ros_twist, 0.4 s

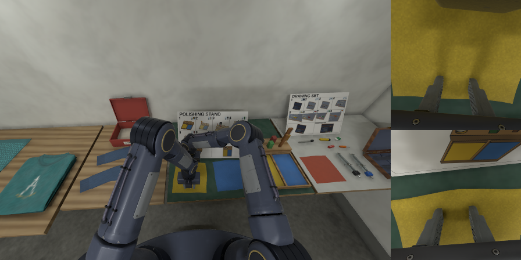R 543 -11 16, 0 0 -100, -8 -100 0, 37. L 414 0 16, 0 0 -100, -9 -100 0, 36. Base. Camera 55 -6 813, 70 -5 -71, -7 -100 0

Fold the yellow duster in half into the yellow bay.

right_twist: {linear: {x: -0.001, y: 0.002, z: -0.010}, angular: {x: 0.00, y: 0.00, z: 0.00}}
right_gripper: {position: 0.037}
left_twist: {linear: {x: 0.000, y: 0.000, z: -0.007}, angular: {x: 0.00, y: 0.00, z: 0.00}}
left_gripper: {position: 0.036}
cmd_vel: {linear: {x: 0.000, y: 0.000}, angular: {z: 0.000}}
